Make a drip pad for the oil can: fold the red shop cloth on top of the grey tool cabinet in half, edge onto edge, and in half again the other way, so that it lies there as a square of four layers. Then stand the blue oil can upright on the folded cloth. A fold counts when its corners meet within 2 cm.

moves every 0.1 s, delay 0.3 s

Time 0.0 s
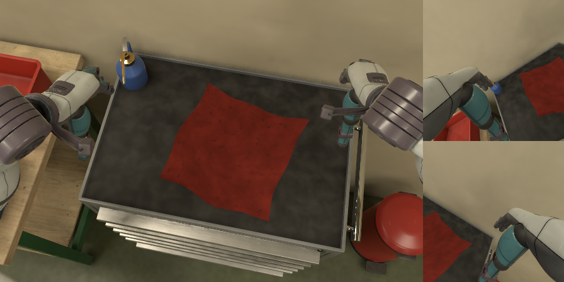C569 R570690344500600500519500598119t521486652i530630654m506630655e657682265 L443681333500600501482501402119t521514652i530370654m506370654e362702265

hold
R497504499500501500500t500503501i500497501m500496500 L506505503500501500500t500497501i500503501m500504500
R491510498500502500500t500507501i500493501m500493500 L514514507500502500500t500493501i500507501m500507500e504507510
R483518497500504500500t500510501i500490501m500490500 L524524513500504500500t500490501i500510501m500510500
R478524497500505500500t500511500i500490500m500490500 L532532518500505500500t500489500i500510500m500510500
R474527496500506500500t500510500i500491500m500489500 L537536521500506500500t500490500i500509500m500511500
R474527495500506500500t500510500i500490500m500489500 L538538520500506500500t500490500i500510500m500511500
R474528494500506500500t500510500i500490500m500489500 L538539520500506499500t500490500i500510500m500511500
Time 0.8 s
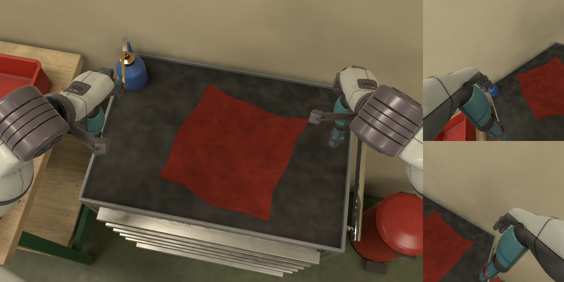C569 R565695343499600500522500597105t521495653i530620655m506621654e656683267 L449688337500600501479501402105t522505653i530380655m506379654e363704269

R474531494500505499500t500511500i500490500m500489500 L538540519500506499500t500489500i500510500m500511500e508506515
R475534495500505500500t500511500i500490500m500489500 L535543520500506499500t500489500i500510500m500511500
R476538496500504500500t500511500i500489500m500489500 L534544518500505500500t500489500i500511500m500511500
R479542496500504500500t500510500i500490500m500495500e489510515 L531548517500504500500t500490500i500510500m500505500
R481546497t500502500i500495500m500495500e489513515 L529549515501503499500t500498500i500505500m500505500
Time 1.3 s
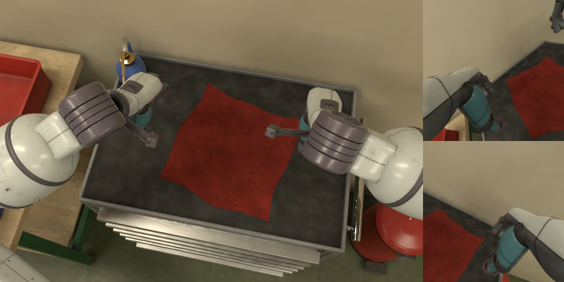C569 R554707340500600500531500595075t521510653i530606655m506606654e649684274 L466705346500600500470500405075t522490653i530394655m506395654e368707278

R483547497500502500500t500502500i500497500m500496500e491517515 L525550514501502499500t500498500i500503500m500504500
R484546497t500498500m500499500e491519515 L522547512t500498500
R487540497500502500500t500506499i500494499m500499499e492516513 L518541510500501499500t500494499i500506499
R490533497t500501500i500499500m500499500e494513510 L514532507500501499500t500499500i500501500
R494520498t500502500i500499500 L508520504t500498500i500501500m500501500
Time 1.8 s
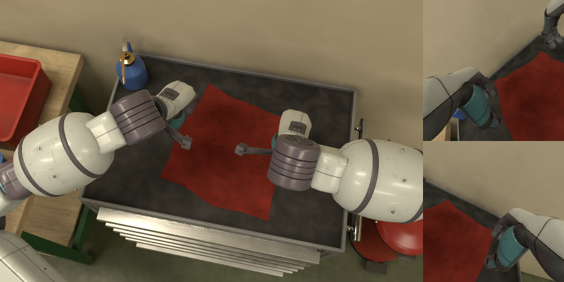C569 R542731338500600500537500593052t522521653i530593655m506593655e644690282 L483731355499600500463500407052t522479653i530407655m506407654e372713286

Ri500502500 L504509502t500501500i500498500m499500500
R500501499 L501502500m499500500
Lm500499500
Ri500501500
R500502500 L500501500
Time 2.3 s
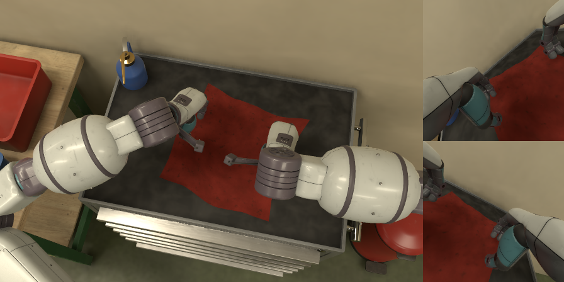C569 R539743337500600500538500592048t521523653i530591655m506592654e641695286 L488743358500600500462500408047t522476653i530409655m505408654e375717289

R501507500 L501506501
R501513499499500501500 L502512501
R501516499 L502516501
R501517499 L502517501501501500500
R500516499 L501516501
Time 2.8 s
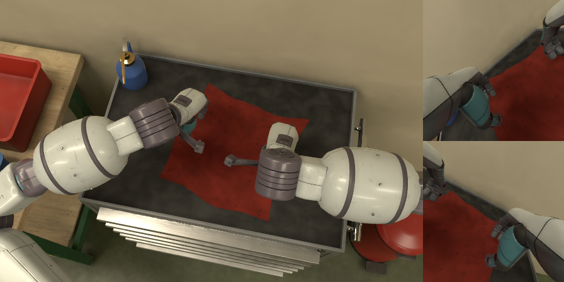C569 R539744336500600500538500592049t522523653i530592655m506592654e641696286 L488744358500600500462500408049t522477653i530408654m506407654e375717289

R500514499 L500513500
R500509500 L500509500
R500505500 L500506500
R500503500 L500504500
R500503500 L499503500
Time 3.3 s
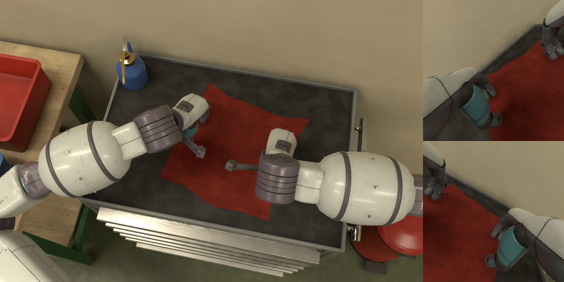C569 R539752336499600499538501592049t522523653i530592655m506592654e642701287 L489752358500600501461501408049t522477653i530408654m506407654e374720288

R500504500 L500504500
Lm500501500
L500504500499500500500t499500501
Li500499500
hold
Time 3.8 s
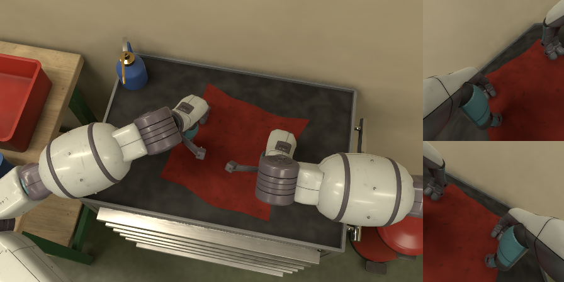C569 R539753336499600500538500592049t522523653i530592654m506592654e642701287 L489752358500600501461501408048t522476653i530408654m506407654e374721288

Rt500501500
hold
Lt500502500i501500500
Ri500499500 L500503501
L500503501499500500500
R500503500 Lt500502500m500500501
hold
Lt501500500i500500501
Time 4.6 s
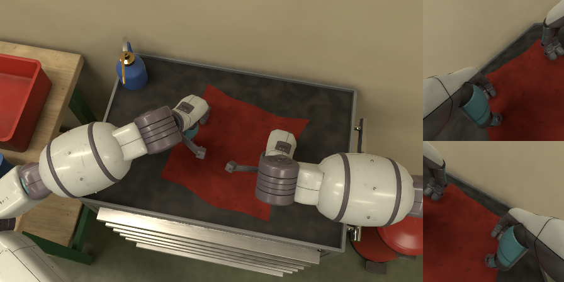C569 R539753336499600500538500592048t521524653i530592654m506592654e642701287 L489752358500600500461500408048t521476653i530408654m506408654e374721288

Lt500499500m500499501
Lt500499500
Rm499500500 Li499500500
hold
L499504501500500500500
L499504500501500500500
R500504500t499500501 Lm500498501
Ri501499501
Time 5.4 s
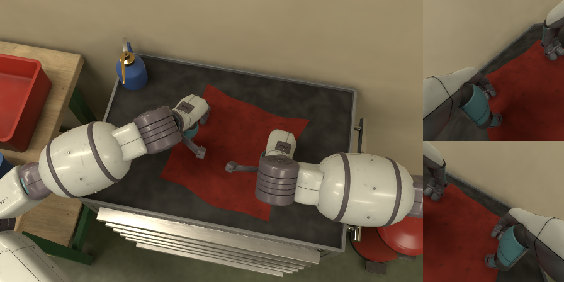C569 R539753336499600500538500592048t522524653i530592654m505592654e642701287 L489752358501600500461500408048t521477653i530408655m506408655e374721288

Rm501500501
Rm501500500 L500503501m500499500
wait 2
R500504501t500504499i500495499m500498500 Lt500498500i500504500m500502500
Rt500507499i499492499m500495500 L500504501t500495500i500506500m500505500
Li500507500m500505500
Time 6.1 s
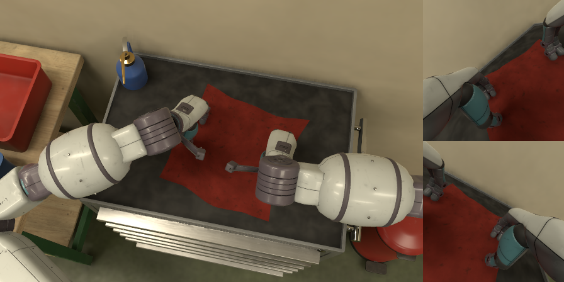C569 R539753336499600500539500592047t521524654i530591655m506592654e642701287 L489752358500600501461501408048t522476653i529408655m506408655e374721288

Ri500495500m500495500 Lt500495500i500507500m500505500
Rt500504500i500496500m500495500 L500503501t500495500i500507500m500505500
Ri500496500m500495500 Lt500495500i500508499m500505500
Rt500504500i500495500m500495500 L500504500t500495500i500509499m500505500
Rt500504500i500496500m500495500 Lt500494500i500507500m500505500
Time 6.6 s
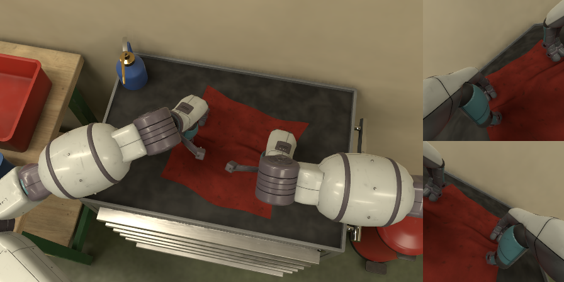C569 R539753336499600500539500592034t521530653i530583654m506586654e642702287 L489752358501600501461501408038t522473653i529414655m506414655e374721288

Rt500505500i500495500m500495500 Lt500494500i501505500m500505500
Rt500505500i500495500m500495500 Lt500494500i501506500m500505500
Rt500505500i500495500m500495500 Lt500492500i500507500m500505500
R500504501t500505500i500495500m500495500 L500503502t500491499i500506500m500505500
Rt500506500i500495500m500495500 Lt500490499i500507500m500505500
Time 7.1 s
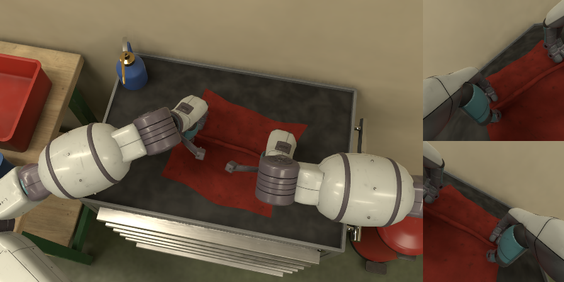C569 R539753336499600500538501592024t521534653i530577655m506579654e642702287 L489752358500600501461501408026t521469654i530424655m506421655e374721288

Rt500506500i500495500m500495500 L500504502t500491499i500507500m500505500
Rt500507500i500495500m500495500 Lt500493500i500507499m500505500
Rt500507499i500495500m500495500 Lt500494500i500506499m500506500
Rt500508499i500494500m500495500 Lt500493499m500506500
Rt500507500i500494500m500495500 Lt500491499m500506500
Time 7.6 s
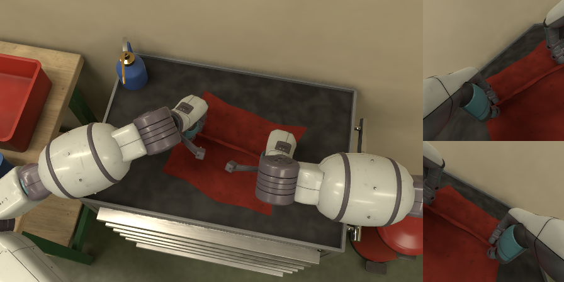C569 R539753336499600499538501592009t521540654i530569655m506570655e642701287 L489752358500600501461501408007t521459654i530435656m506430655e374721288

Rt500506500i500495499m500495500 Lt500490499m500505500
Rt501509497i500492497m500497498 Lt500494498m500501499
R501504501t502524491i499483493m500492496 L500504502t502479493i499510496m500506497
Rt504536484i498474488m501489494 Lt504466487i498519492m501510495
Rt505539482i498472487m501489495 L500503502t505457481i498524488m501513493
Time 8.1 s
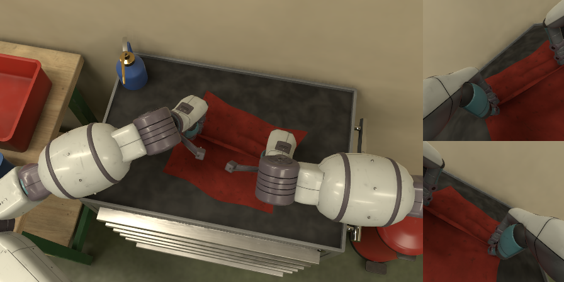C569 R539753336499600500538501592000t521546655i530565656m506563655e642701287 L489752358500600501461501408000t521457655i530438655m506438655e374721288

Lm501510494
Ri498473487
Lt505460482
Lm501509495
hold
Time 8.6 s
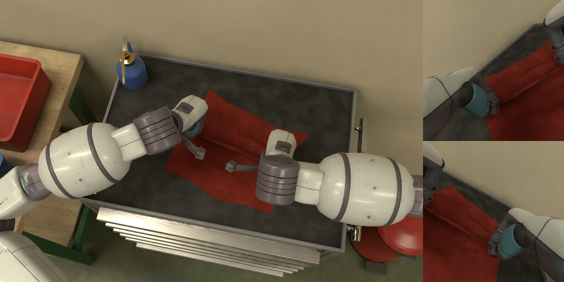C569 R539753336499600500538501592000t521547654i530563655m506560653e642702287 L489752358501600501461501408000t521454654i530438655m506442653e374721288

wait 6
L500501501t505462483i498524488m501508495
L500499501t503475490i499512494m500500498
Lt501496497i500495499m500487501
Lt500508499i499485499m500486500
L500500501t500511500i499485500m500482502
Lt500512501i500487500m500489501
Lt500505500i500496500m500495501
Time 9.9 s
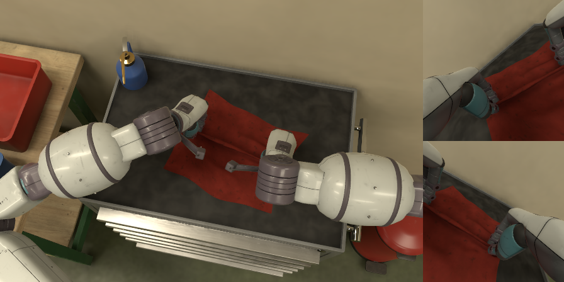C569 R539753336499600499538501592000t521547654i530563655m506560653e642701287 L489752358500600501461501408000t521452652i530433655m506434653e374721288

Lt500501500
Lt500499500i500502500
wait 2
L501500502
L502498504
L502497505
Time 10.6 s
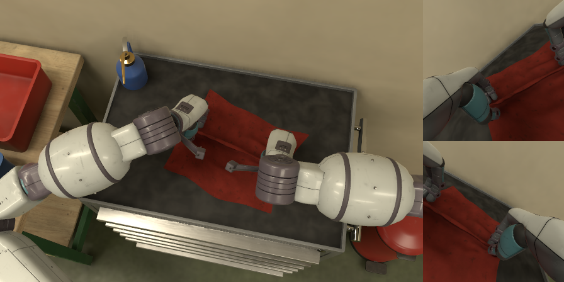C569 R539753336499600499538501592000t521547654i530563655m506560653e642701287 L489752358501600501461501408022t521463653i530421654m506421654e374721288

L502498504
L501501503
hold
L500504501
L500504500
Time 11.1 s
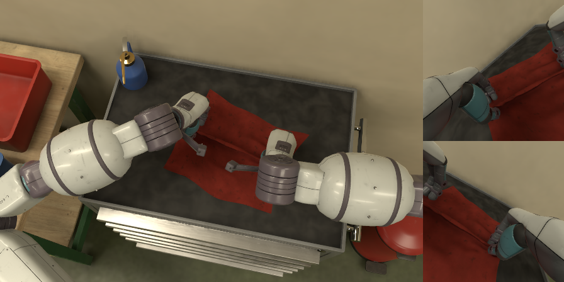C569 R539753336499600499538501592000t521547654i530563655m506560653e642701287 L489751360501600501461501408021t521463653i530422654m506421654e375721289

L500505500
L500504501
L500504501
L501505501
hold
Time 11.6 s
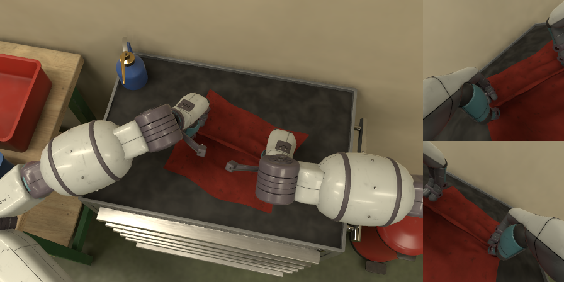C569 R539753336499600499538501592000t521547654i530563655m506560653e642701287 L489752360501600501461501408021t521463653i530422654m506421654e375721289

hold
Li500499500
Lt501496500i500501500m500501500
Lt501493498i500504499m500502499
Lt501489498i500506499m500504499
L500504501t502480493i500512496m500507497
Lt503472489i500518493m500510496
L500503500t503476490i499516494m500509497
L500503500499500500500
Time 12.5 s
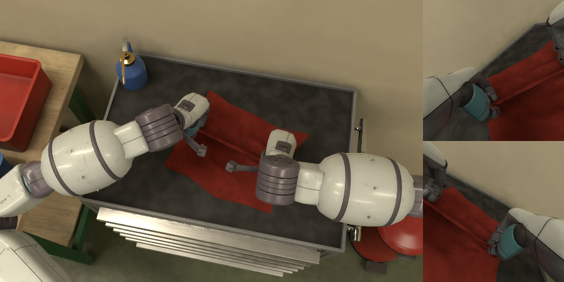C569 R539753336499600500538501592000t521547654i530563655m506560653e642702287 L489753360500600501461501408016t521459652i530424654m506423654e375722289

Lt503479490i499516494m500504499
Lt504478490i500518493m500504499
L500504501m500505499
Lt504477490i500519493
Lm501505499
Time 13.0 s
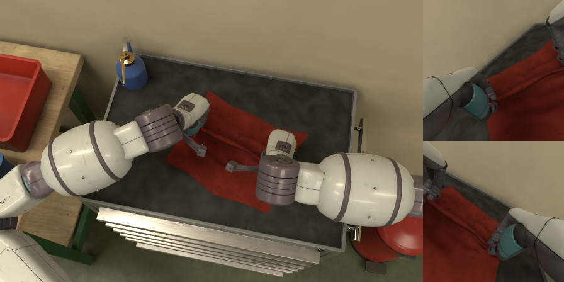C569 R539753336499600500538501592000t521547654i530563655m506560653e642702287 L489753360501600501461501408000t522447649i529429652m506433651e375722289

Lt503476489i499520492m501505498
Lt503475489
Lm500505498
Li501520492
Li501521492
Lt504474488m501506497
Li499521491
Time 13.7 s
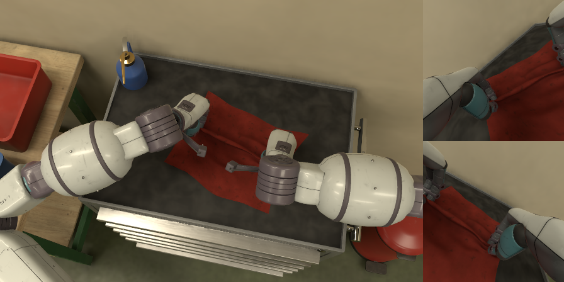C569 R539753336499600500538501592000t521547654i530563655m506560653e642702287 L490753360501600501461501408000t521447650i528430653m506435652e375722289

Li499521491m501506497
R500502501 L501503500m500506497
R499496501 L501497500t502473487
R499489501 L501490500
R499481500e496479496 L501481500500500501500i498522491
R499477500501500499500e495468493 L502476499
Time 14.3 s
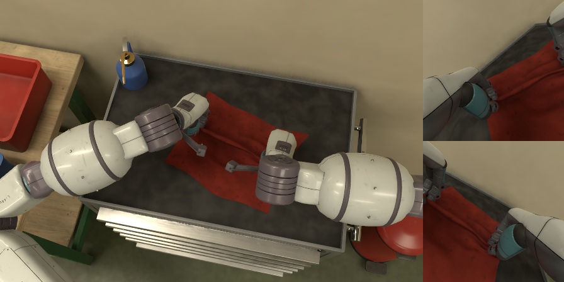C569 R539753336499600499538501592000t521547654i530563655m506560653e642701287 L489753360501600501461501408000t523447650i531430654m506436652e375722289

R499476500e495470493 L502475499500500501500
R498480500 L501480499499499501500t502474488m501506498
R499489501 L501488501t502474488
R500496501 Li492520491
Lm500507497
